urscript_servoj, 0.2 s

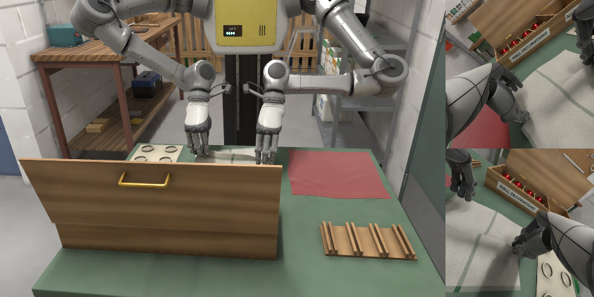R joints 82 45 -123 130 15 -75 136, 511 -103 44, 3 5 -100, 100 -6 3, 0, tips 17 43 135, 26 53 135, 7 53 136, -11 52 132. L joints 43 41 -76 126 11 -86 89, 527 72 48, 3 -5 -100, -100 6 -3, 59, tips 12 -14 134, 25 -89 136, 6 -88 135, -11 -89 131. Torso joints 785. Base. Camera 1416 73 539, -88 -12 -47, -11 99 -3
servoj([1.4239, 0.7874, -2.1450, 2.2768, 0.2560, -1.3022, 2.3780]) # right
rq_move(255) # right
set_thumb([0.017, 0.043, 0.135]) # right
set_index([0.026, 0.053, 0.135]) # right
set_middle([0.007, 0.053, 0.136]) # right
set_ring([-0.011, 0.052, 0.132]) # right
servoj([0.7434, 0.7142, -1.3188, 2.2028, 0.1878, -1.5009, 1.5523]) # left
rq_move(110) # left
set_thumb([0.012, -0.014, 0.134]) # left
set_index([0.025, -0.089, 0.136]) # left
set_middle([0.006, -0.088, 0.135]) # left
set_ring([-0.011, -0.089, 0.131]) # left
set_torso([0.785])
set_base([0.000, 0.000, 0.0000])

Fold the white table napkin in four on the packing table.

rq_move(254) # right
set_thumb([0.023, 0.087, 0.109]) # right
set_index([0.018, 0.029, 0.122]) # right
set_middle([0.005, 0.038, 0.128]) # right
set_ring([-0.011, 0.053, 0.132]) # right
servoj([0.7394, 0.7112, -1.3189, 2.2089, 0.1838, -1.5145, 1.5596]) # left
rq_move(115) # left
set_thumb([0.012, -0.015, 0.134]) # left
set_index([0.025, -0.087, 0.136]) # left
